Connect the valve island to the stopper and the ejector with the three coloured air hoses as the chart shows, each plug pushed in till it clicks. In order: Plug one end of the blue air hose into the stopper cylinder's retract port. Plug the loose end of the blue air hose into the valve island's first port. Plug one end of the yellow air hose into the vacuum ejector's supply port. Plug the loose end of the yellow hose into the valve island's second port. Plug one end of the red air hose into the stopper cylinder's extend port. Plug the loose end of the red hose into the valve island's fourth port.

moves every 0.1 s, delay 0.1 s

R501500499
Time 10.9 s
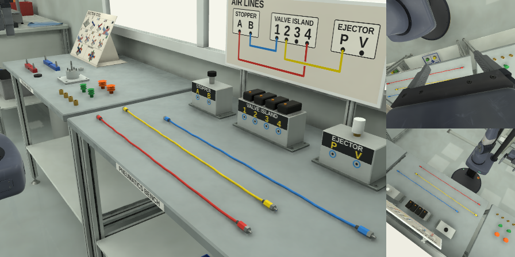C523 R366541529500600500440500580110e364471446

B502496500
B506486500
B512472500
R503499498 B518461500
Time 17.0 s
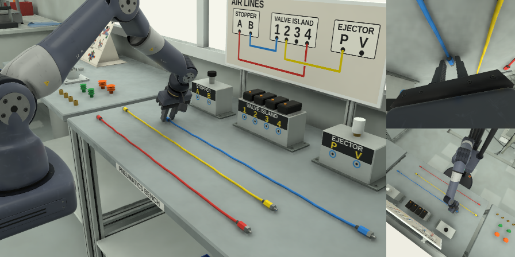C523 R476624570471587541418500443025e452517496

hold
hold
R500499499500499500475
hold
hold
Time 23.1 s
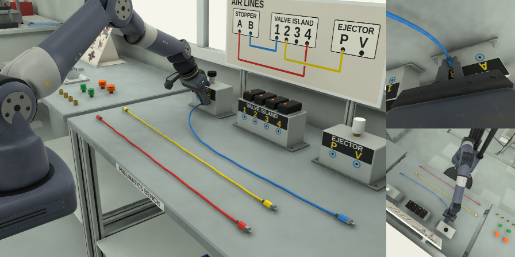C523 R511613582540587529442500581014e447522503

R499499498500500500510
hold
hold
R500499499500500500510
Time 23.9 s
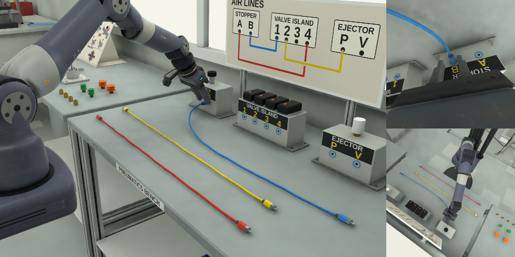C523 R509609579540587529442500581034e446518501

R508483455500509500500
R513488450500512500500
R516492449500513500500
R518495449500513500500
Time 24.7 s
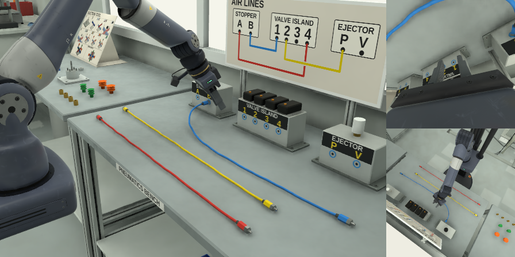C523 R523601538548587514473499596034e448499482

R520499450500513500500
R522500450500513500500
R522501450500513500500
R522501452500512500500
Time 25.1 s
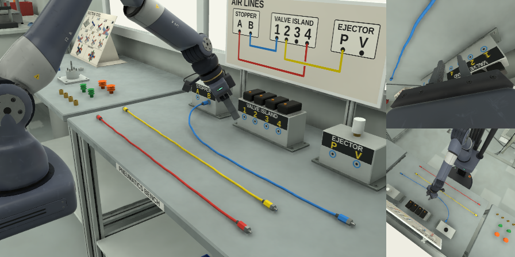C523 R532602516550587504492499600034e452497474

R522502452499512499500
R522503451499513499500
R522504451500513500500
R522503451500513500500
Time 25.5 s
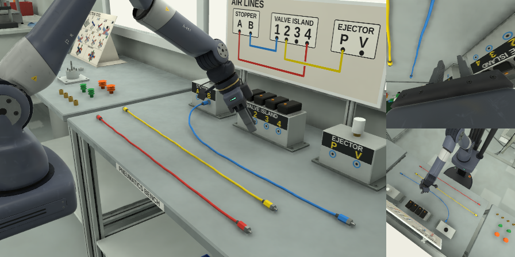C523 R543603495550586494512500599034e457497467

R522503451500513500500
R523502452500513500500
R523503452500513500500
R523504452499512499500
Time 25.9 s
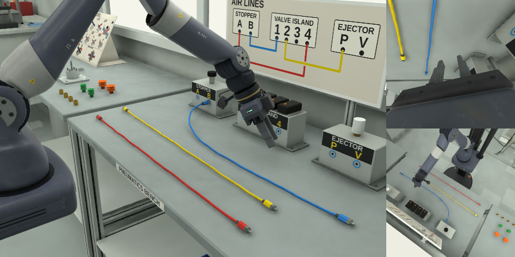C523 R553605474547587485531499595034e464499459

R523503452499512499500
R523503452500513500500
R523504452500513500500
R523506452500513500500
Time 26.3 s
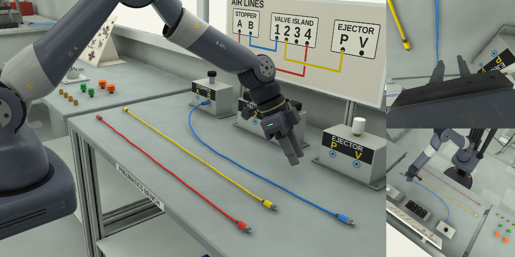C523 R564607452544587476549500587034e471505452

R523507454500512499500
R523508453499512499500
R521509457499513500500
R519509462500513500500
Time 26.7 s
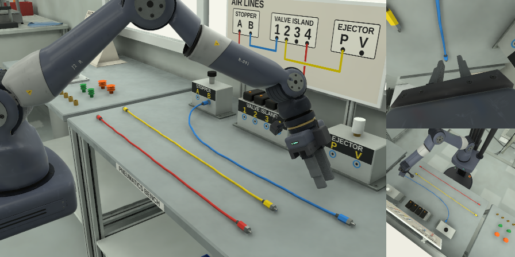C523 R574610432538587468564500577034e479514444

R515509471500511499500
R509510481500510499500
R503507491500507499500
hold
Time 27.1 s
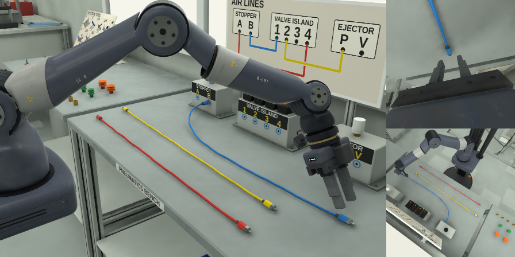C523 R580615421532587462576500565034e486526439

hold
R499499500
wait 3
R499498501
hold
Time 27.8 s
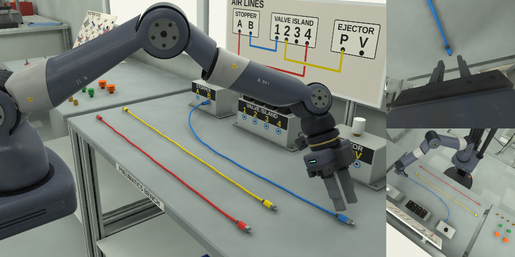C523 R580615421533586462577499564034e486527439

hold
R499500499500500500491
R499507499499501500500
R499513500
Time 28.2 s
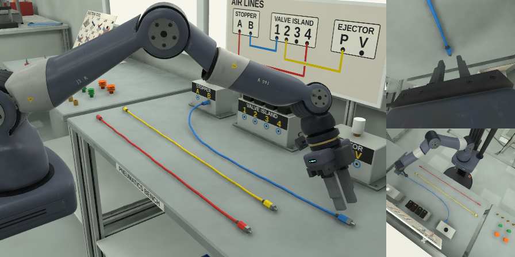C523 R581616421532586462577499564027e486527439

R500516500500501500500
R500515499500502500500
R499512499
R499507500
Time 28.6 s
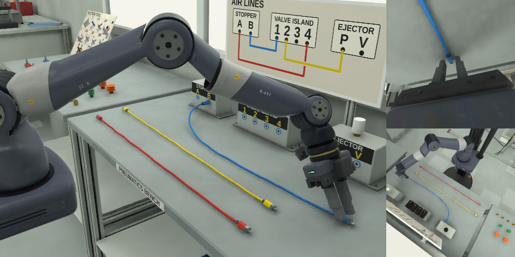C523 R581623421531586460579500562025e488532439

R499503500
hold
hold
R499500500501500500475
hold
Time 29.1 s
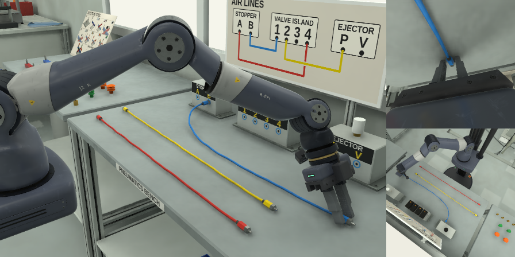C523 R581624421531586460579500562025e488533439

hold
hold
R499498500500499500500
R499491501500497500500
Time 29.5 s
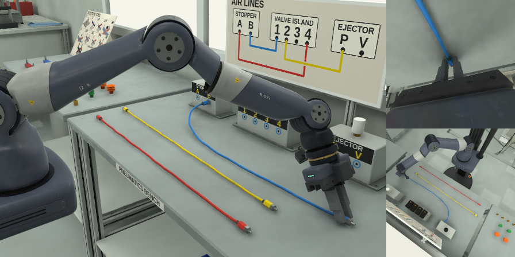C523 R581624421531587461579500562014e488533439

R498482503500493500500
R496475508500488500500
R494474512500485500500
R495483509500490500500
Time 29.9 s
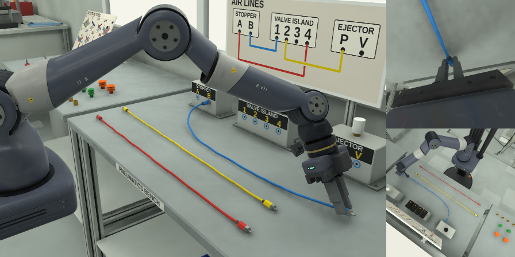C523 R580618423535586464571500570014e486526439

hold
R499499500
hold
R498498501500499500500
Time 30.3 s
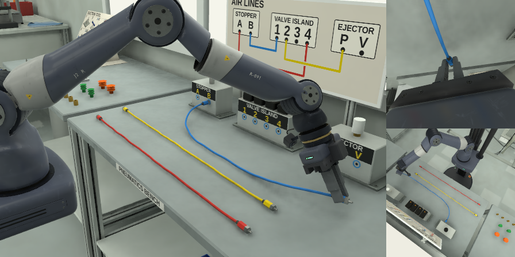C523 R579614425538587467565500576014e483521439

R493495509500496500500
R486492520500492500500
R478489530500488500500
R473488538500487500500
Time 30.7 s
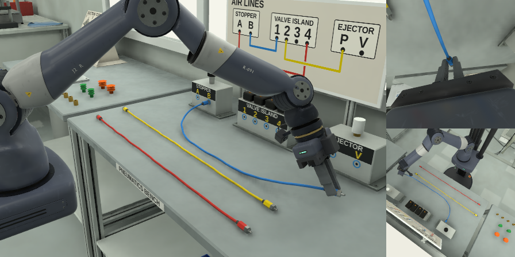C523 R575612431541586471558500582014e481517441

R471489541501487500500
R470490542501486501500
R471491542500486501500
R472493543500486500500
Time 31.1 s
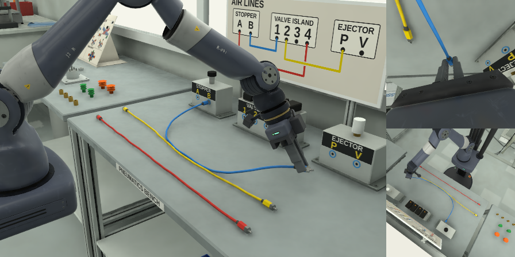C523 R562607449546587480539500592014e472504447

R472495544500486500500
R472495543501487501500
R473496544501487501500
R473497544500486500500
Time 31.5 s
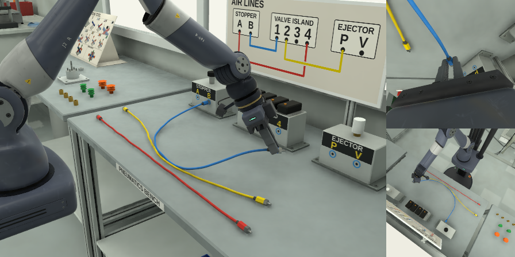C523 R550605469549587491519500598014e463497454

R473499546500486500500
R474499546501486501500
R476500546501486501500
R477501547500486500500
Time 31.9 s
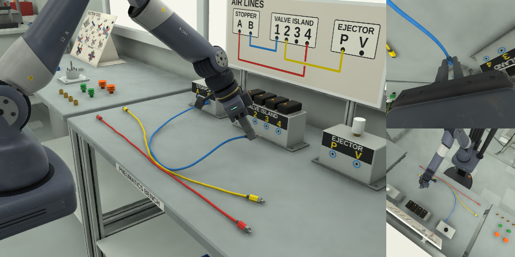C523 R538605489549587501498500600014e457494461

R479502548500486500500
R481503548501486500500
R484504550501486500500
R488506550500486501500
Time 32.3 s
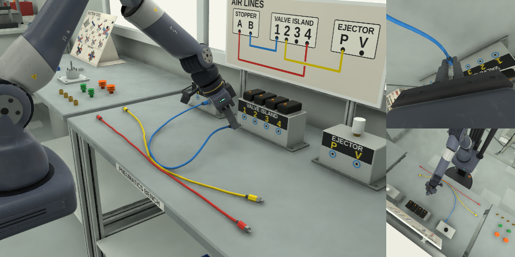C523 R529606511548587512476500597014e453494469

R494508550500486501500
R501509547501486500500
R508509539501486500500
R513509531500486500500
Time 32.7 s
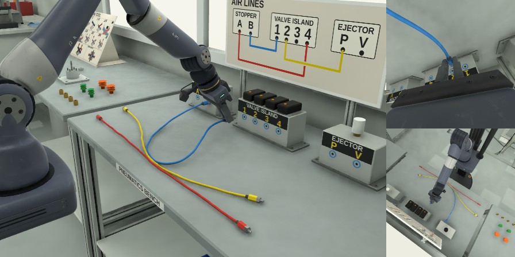C523 R528610532544587522456500590014e454501478

R513507519501488500500
R509505510501490500500
R505501504
hold
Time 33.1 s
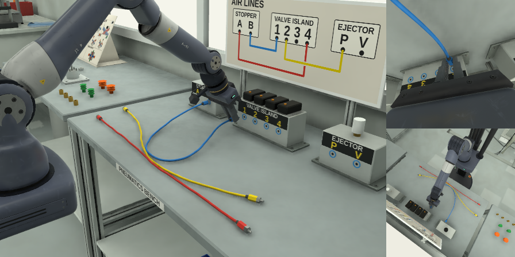C523 R533613540539587529442500581014e459508481

R500499499
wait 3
R500499498
hold
hold
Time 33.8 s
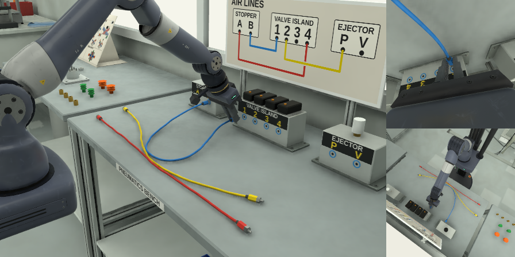C523 R533613540540587529442500581014e459509482

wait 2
R504499501500499500500
R509500504
R510500504
R508499504500500499500
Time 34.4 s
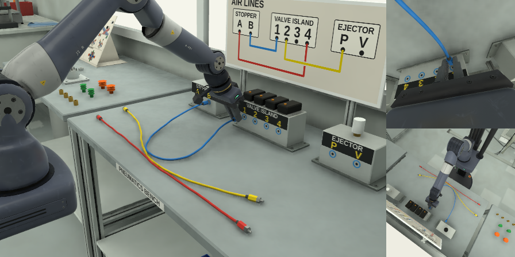C523 R536613542539587529441500581014e460510482

R507498504
R507499505
R507499505
R507499505
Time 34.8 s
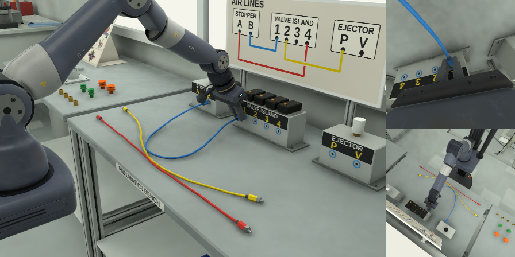C523 R538613543539588528441500581014e462513483

R507500505
hold
R502499501
R498499498
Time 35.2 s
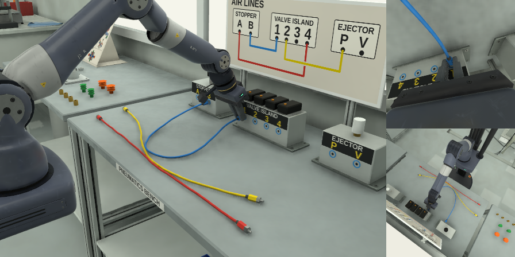C523 R539613544539588528441500581014e462514483

hold
R498499498
R498499498
hold
R498499498500500500514
R498499498500500501510
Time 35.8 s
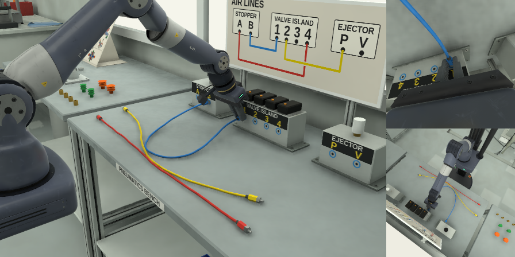C523 R539613544540587529441500581014e462513483

hold
R499499499500500500500
R499498498500500500510
R496489495
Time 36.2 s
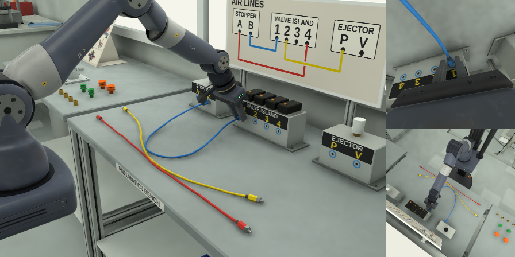C523 R538613544540587529441500581024e462513483

R492479488500501500500
R489476475500505499500
R488477462500509500500
R490483453500512500500
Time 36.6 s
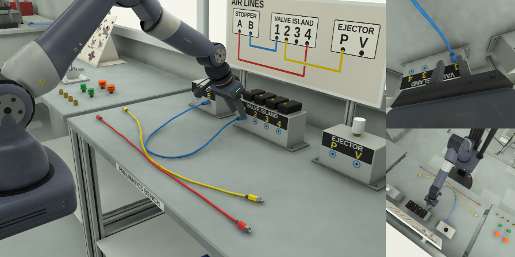C523 R535606538541587528444500583034e458505479

R493490450500514500500
R496495448500515500500
R498497446500516500500
R499499447500516500500
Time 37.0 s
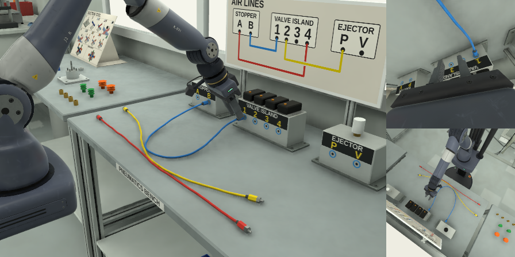C523 R532601516546587519462500592034e453495469

R500501448500515500500
R500503449499515500500
R500504447499515500500
R500504448500515500500
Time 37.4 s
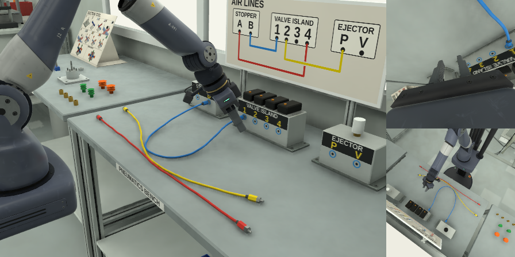C523 R532602493549587508484500599034e452490461

R501505449500515500500
R502507447499516500500
R502508448499516500500
R502510448500516500500
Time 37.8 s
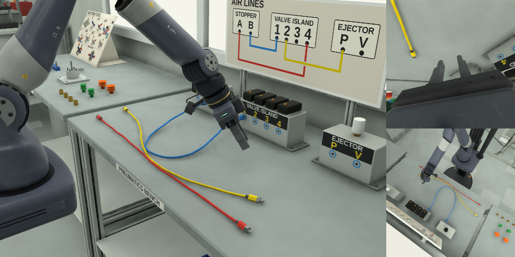C523 R533604471550587497507500600034e453489453

R502511451500515499500
R502514455499515499500
R503515461499515500500
R502513474500513500500
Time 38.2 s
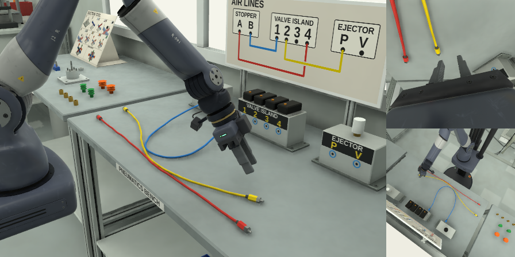C523 R534610449548586485531500595034e458491447

R501512484500511500500
R500507493499506500500
hold
hold
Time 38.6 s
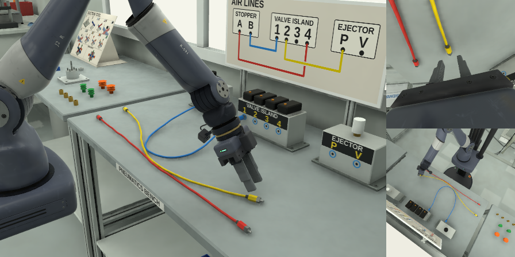C523 R535615441545587477545500589034e463494445

hold
hold
R499500501
hold
hold
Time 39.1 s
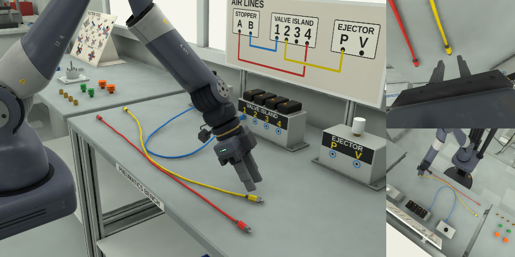C523 R535615441545586477545500589034e463494446

hold
R499506500501502500491
R499514500
R499517501500502500500
R499515501500502499500
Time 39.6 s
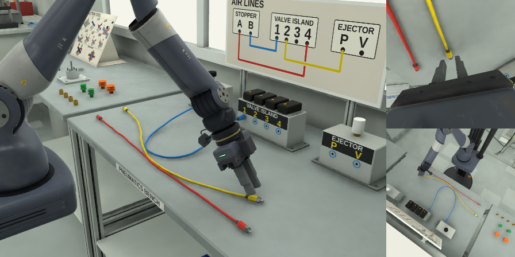C523 R535619441544587477547500588025e465496446

R499512500
R499508500500501500500
hold
hold
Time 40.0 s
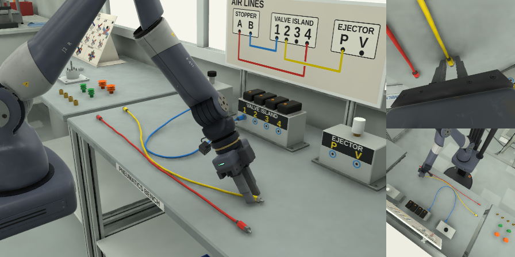C523 R535624442544586476549500587025e468500447

hold
R500500499500500500475
hold
hold
hold
